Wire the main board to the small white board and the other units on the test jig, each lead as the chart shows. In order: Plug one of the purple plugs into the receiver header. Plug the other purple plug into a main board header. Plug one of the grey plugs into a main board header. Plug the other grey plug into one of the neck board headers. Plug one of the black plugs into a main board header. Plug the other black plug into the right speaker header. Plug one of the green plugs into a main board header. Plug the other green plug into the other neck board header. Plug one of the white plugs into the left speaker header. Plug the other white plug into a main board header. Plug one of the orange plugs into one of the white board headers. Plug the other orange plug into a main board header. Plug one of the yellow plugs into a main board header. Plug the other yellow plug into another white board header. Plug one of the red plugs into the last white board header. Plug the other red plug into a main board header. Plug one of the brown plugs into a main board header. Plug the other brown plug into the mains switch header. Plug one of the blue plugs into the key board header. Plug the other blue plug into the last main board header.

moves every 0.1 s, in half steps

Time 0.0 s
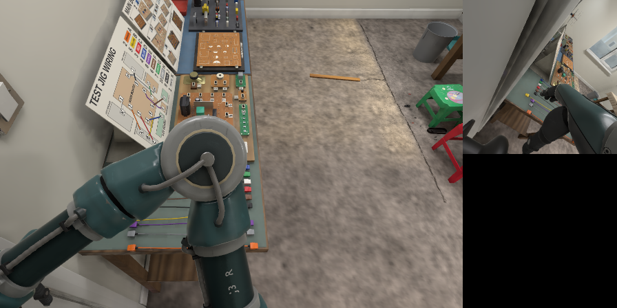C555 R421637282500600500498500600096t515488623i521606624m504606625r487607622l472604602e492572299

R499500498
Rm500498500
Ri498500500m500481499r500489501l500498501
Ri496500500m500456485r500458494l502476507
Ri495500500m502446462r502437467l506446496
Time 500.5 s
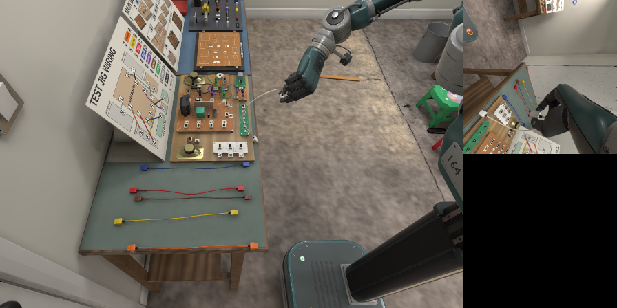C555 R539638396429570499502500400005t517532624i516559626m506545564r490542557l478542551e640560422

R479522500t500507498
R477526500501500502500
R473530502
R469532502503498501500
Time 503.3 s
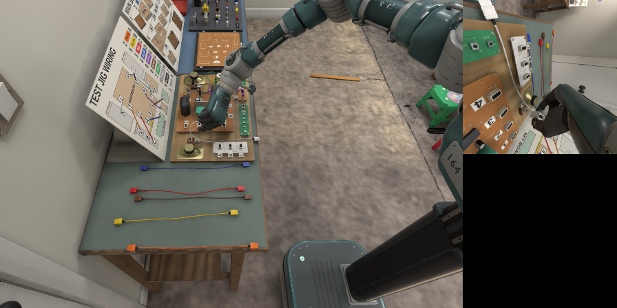C555 R477674400425566496515511402005t515532624i516559626m506545564r490543557l478542552e568581423

R467518503
R473516502
R479514500
R483510498
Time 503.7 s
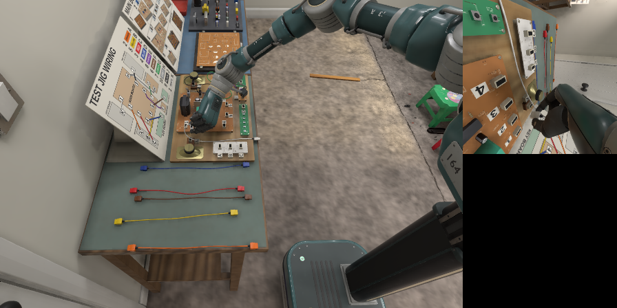C555 R471678401425566496515511402005t514532624i516559626m506545564r490543557l478542552e561586419

R487508498
R492506498
hold
R502498499
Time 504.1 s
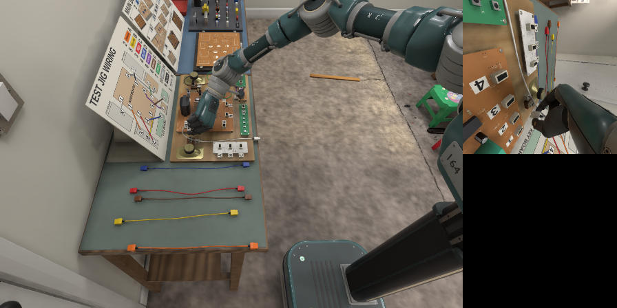C555 R469679400425565496515511402005t514532624i516559626m506545564r490543557l478542552e559588417

hold
hold
hold
hold
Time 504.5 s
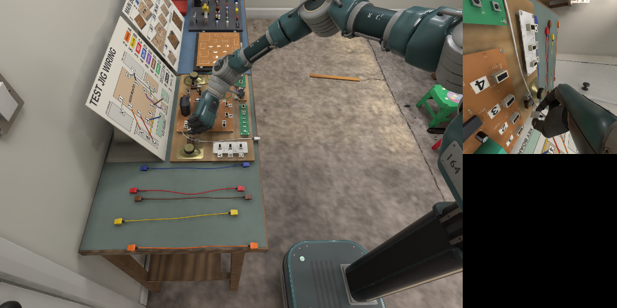C555 R469679401425565496515511402005t514532624i516559626m506545564r490543557l478542552e559588417

Rt502507498
R503498498
hold
hold
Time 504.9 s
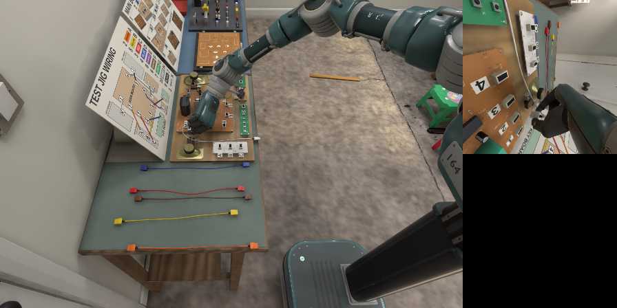C555 R469679401425565496515511402005t515532624i516559626m506545564r490543557l478542552e559588417

R503498498
Rt500512497i502488496
Rt501513496i503486495r500500499l501500499
Rt501514496
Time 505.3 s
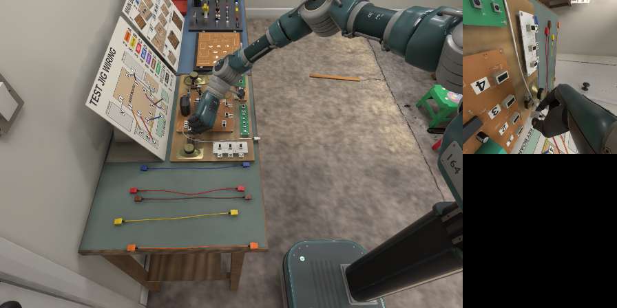C555 R469679401425565496515511402004t515533624i517558626m506545564r490542557l478542552e559588417

Ri502486495m500500499l500500499
hold
hold
R502498496498502501500
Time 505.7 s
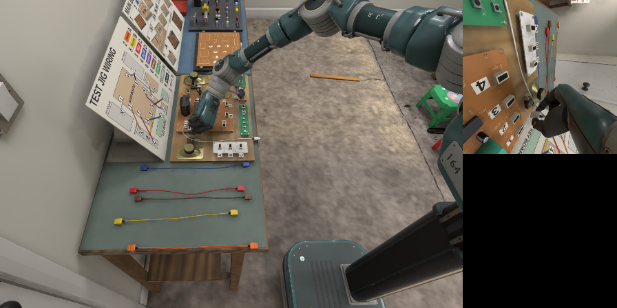C555 R469679401424565496515511402004t515532624i516558626m506545563r490542557l478542551e559588417

R504498491495506503500
R505498488491508505500
R504498486491506505500
R505500488490506503500
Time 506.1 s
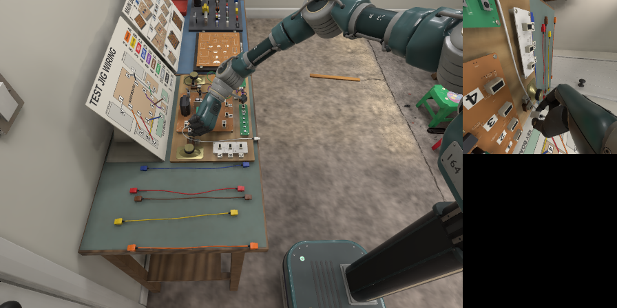C555 R469679398422563496510505401004t515532624i516558626m506545563r490542557l478542551e561589418

R503498489490508503500
R505500488491508505500
R505500488491508505500
R505500488491508505500e502508499
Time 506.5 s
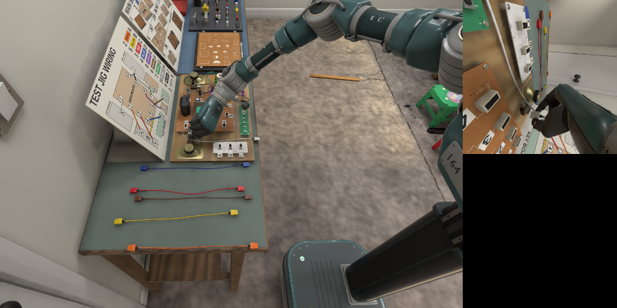C555 R470680396420561496503498400004t515532624i516558626m506545563r490542557l478542551e563591418

R503498489491508505500
R502498487491508505500
R504500486490508503500
R503498489493506504500
